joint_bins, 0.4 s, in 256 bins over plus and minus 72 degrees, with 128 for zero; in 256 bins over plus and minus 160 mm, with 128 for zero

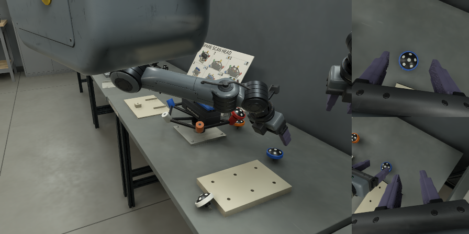R joints 78 56 -94 116 -46 -28 -70, 530 -186 266, 51 26 -82, 45 -89 0, 36. L joints 29 12 -66 84 10 -67 -126, 543 -22 108, 63 -4 -78, -7 -100 0, 78. Torso joints 560. Base. Camera -193 -383 531, 59 68 -43, 75 -66 0

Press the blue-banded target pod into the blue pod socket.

128 128 128 128 128 128 128 98 128 128 127 127 129 129 128 212 128 128 128 128
